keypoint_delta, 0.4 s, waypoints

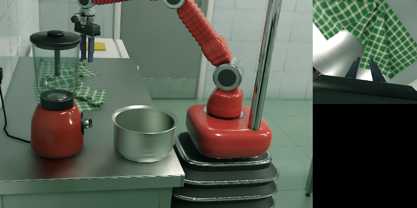R -281 603 1966, 0 100 0, -75 1 66, 38. Camera 693, 3 38 92, 100 -7 0

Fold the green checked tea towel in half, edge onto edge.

R533534535491501491508501507
